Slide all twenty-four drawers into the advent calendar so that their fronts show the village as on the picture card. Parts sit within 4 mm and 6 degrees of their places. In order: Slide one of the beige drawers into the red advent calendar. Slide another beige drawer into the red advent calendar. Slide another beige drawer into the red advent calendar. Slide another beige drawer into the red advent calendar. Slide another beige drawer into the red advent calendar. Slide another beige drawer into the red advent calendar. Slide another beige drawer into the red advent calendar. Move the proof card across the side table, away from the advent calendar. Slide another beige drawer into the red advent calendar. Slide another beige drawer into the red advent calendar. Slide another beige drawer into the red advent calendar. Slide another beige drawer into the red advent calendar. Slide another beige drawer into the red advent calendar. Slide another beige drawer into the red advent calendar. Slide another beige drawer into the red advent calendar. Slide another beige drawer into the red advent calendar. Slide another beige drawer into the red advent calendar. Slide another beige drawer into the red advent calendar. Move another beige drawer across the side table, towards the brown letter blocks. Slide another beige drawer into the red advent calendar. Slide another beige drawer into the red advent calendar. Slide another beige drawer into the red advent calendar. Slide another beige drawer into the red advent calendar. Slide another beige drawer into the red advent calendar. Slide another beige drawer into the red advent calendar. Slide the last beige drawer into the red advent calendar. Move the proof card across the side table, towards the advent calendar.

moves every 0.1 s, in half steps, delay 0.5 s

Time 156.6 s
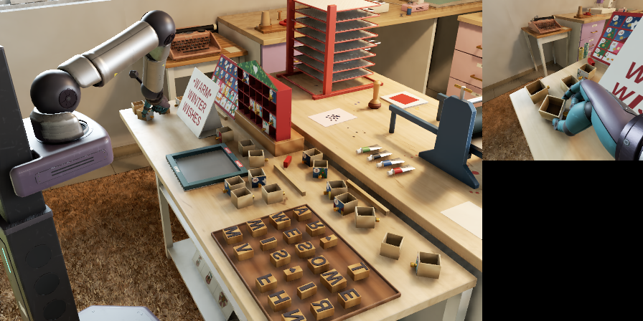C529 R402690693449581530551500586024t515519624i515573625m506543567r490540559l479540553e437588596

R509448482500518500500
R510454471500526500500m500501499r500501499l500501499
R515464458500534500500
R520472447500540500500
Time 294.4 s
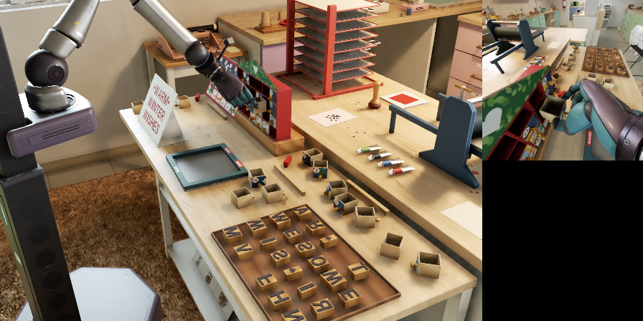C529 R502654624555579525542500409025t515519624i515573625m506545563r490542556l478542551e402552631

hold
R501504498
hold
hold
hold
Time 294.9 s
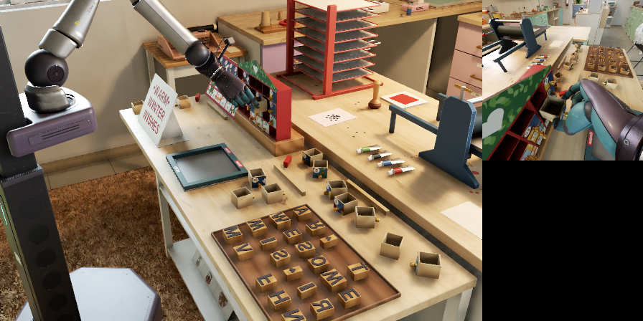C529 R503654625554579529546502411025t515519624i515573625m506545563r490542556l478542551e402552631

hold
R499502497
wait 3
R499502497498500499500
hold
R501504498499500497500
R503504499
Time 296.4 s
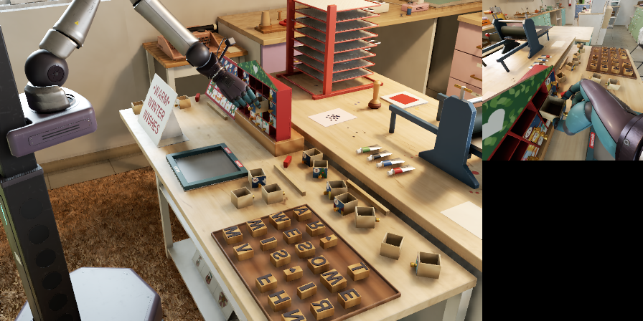C529 R504654625554579530547501412025t515519624i515573625m506545563r490542556l478542551e402553632

R517504506500500500500
R515504505
R512502504
hold
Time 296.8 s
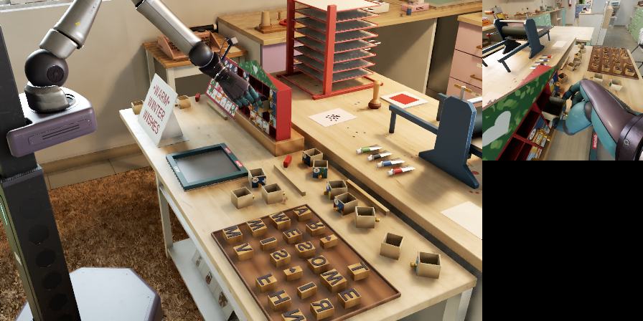C529 R507654626554579529547501412025t515519624i515573625m506545563r490543556l478542551e404554631

hold
hold
Rt501509498i501492499
Rt500503500i500497500
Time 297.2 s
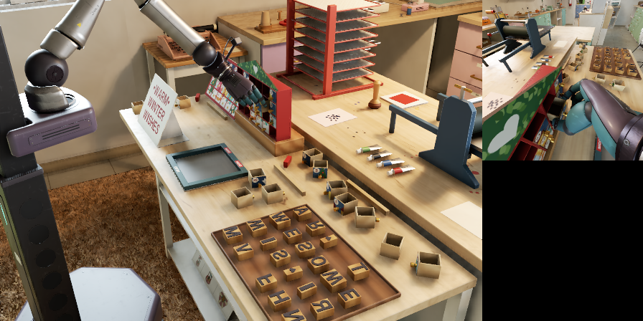C529 R510655627554579529547501412025t515519624i515573625m506545563r490543556l478542551e406555630

Rt500499500i500501500
Rt500497500i500503500
Rt500495500i500505500
Rt500495500i500506500m500499505r500499504l500498504
Ri500504500m500500506r500499503l500499503
Rt500499500m500500506r500498507l501498506
R496502498m500500506r500499504
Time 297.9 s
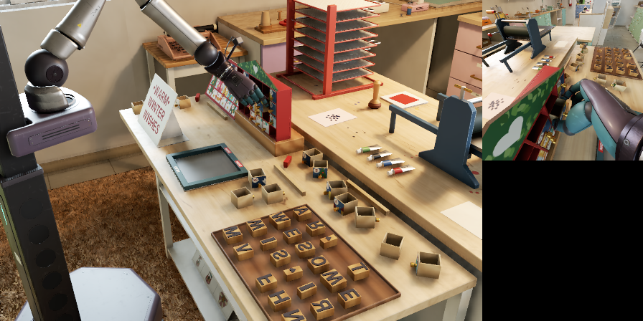C529 R510655628554579529547501412027t515517625i515575625m506545563r490543556l478542551e407555629

R488502494m500499505l500500503
R479500489r500500502l500500502
R472502488m500500502r500500502l500500502e476480499
R472502488r500500502l501499502
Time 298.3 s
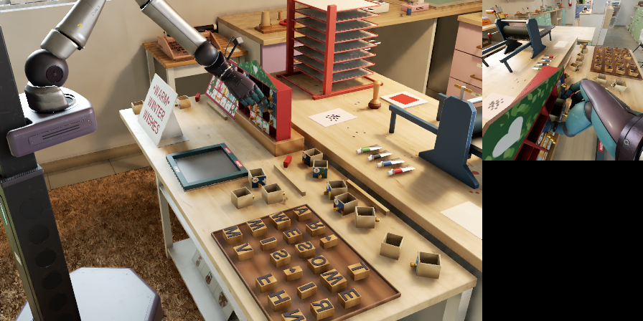C529 R510655628554579529547501412034t515513625i515580625m506544569r490541560l478540554e407555629

R479504492r500500502
hold
hold
Rr500500501
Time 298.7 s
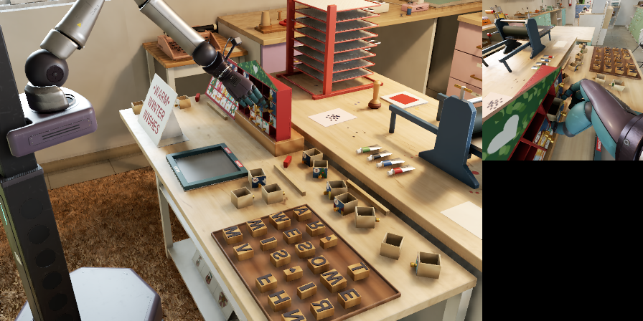C529 R508654627554579529547501412034t515513624i515580625m506543574r490541564l478540558e405554630

R497502496t500505500i500495500m500500499r500499500
Rt500504500i500497500m500500501r500500501
R497502496t500505500i500496500m500500499r500500499
Rt500504500i500496500m500500501r500500501
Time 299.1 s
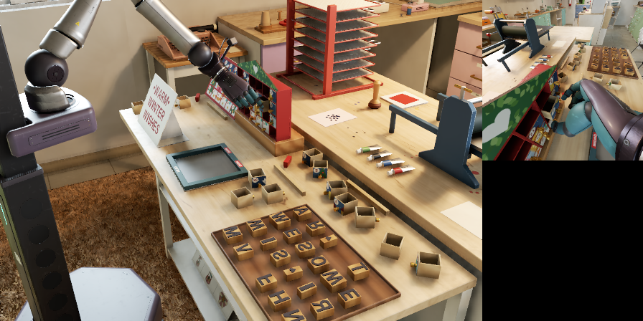C529 R505655626554579529547501412034t515513624i515580625m506544574r490541566l479539559e403553631

Rt500511500i500488500
Rt500511500i500488500
Rt500508500i500492500
Rt500505499i500495499m500500499r500500499
Rt500503500i500498500m499500500
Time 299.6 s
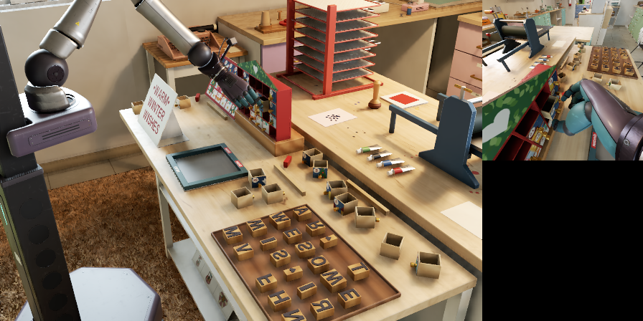C529 R505655626554579529547501412026t515518625i515576625m506544574r490540566l479539559e403553631

Rt500503499i500496499m500500499
Rt500501500i500499500m500500501
R501502498t500503499i500496499m500500499
R505502503t500498500i500502500m500500501
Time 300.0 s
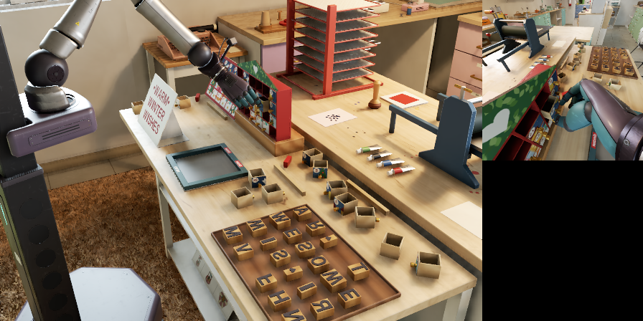C529 R505655626554579529547501412011t515528624i515565625m506543574r490540566l479539559e403553631

R511502505t500503499i500497499m500500499
R519504507t500507498i501494498m500500497r500500498l500501498
R523502507t501510498i501490498r500500497l501500497
R521502506i501493498m500500497r500500497l501500497
R518502505t500503499m500500497r500500497l501500498
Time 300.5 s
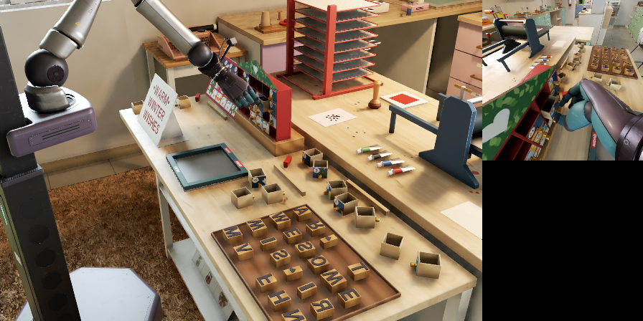C529 R506655626554579529547501412006t515532624i516561625m506543574r490540566l479539559e403553631

R512502506t499491503i498509503m500500502r500500502l500500502
R510502503m500499503r500501503
hold
Rm500500502r500500502l500500502
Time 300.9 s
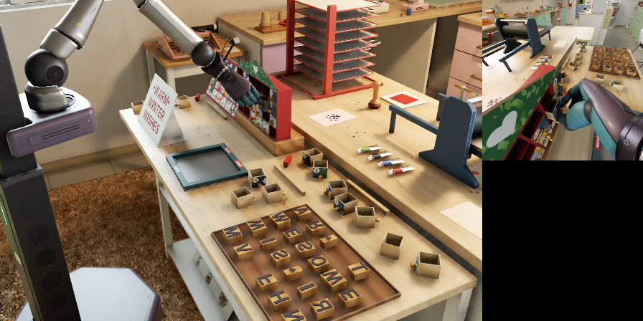C529 R509655627554579529547501411000t516539622i517554623m506543571r490540564l479539557e406555630

Rt500499500i500503500
Ri500503500
Ri500503500
Ri500503501
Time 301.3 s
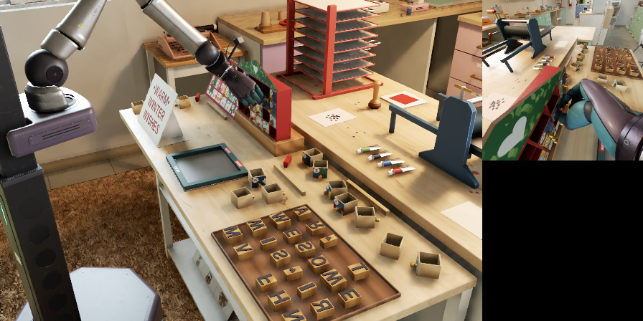C529 R511655628554579529547501411004t515532624i516560625m506543573r490540565l479539558e407555629

hold
R501502498i499503501
R503502499
Ri499503500
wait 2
Ri499504501
hold
Rt500499500i499505501
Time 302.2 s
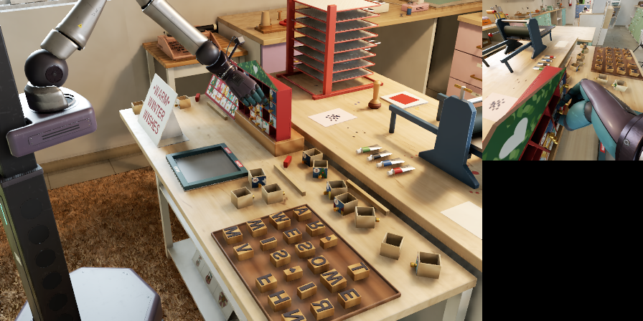C529 R511655628554579529546501411007t515531625i515562625m506543574r490540566l479539560e408555629

R495500497
R484498492t500498500i499507501
R468494488t500497500i499508501
R450490488t500498500i500501500e459464497
R438486502500500500500t500493500i500504499
R429486525499498502500t500498500i500498499
R425488550t500491500i500506500e445462497
R425494572t500498500i500501500
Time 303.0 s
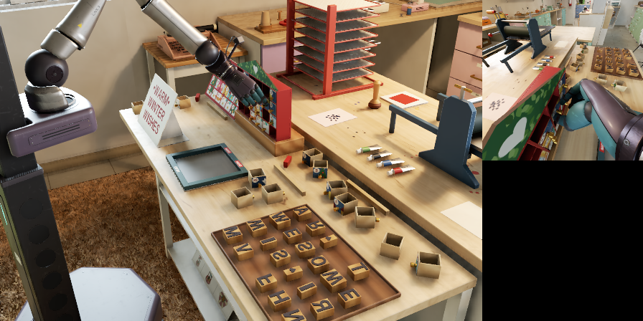C529 R510654628554579529547501412012t515529625i515569626m506543574r490540566l479539560e406554629

R422496586499500502500t500492500i500507500
R422498595t500499500i500501500
R422500600499498502500t500493500i500507500
R428504602499498502500t500499500i500501500e461492514
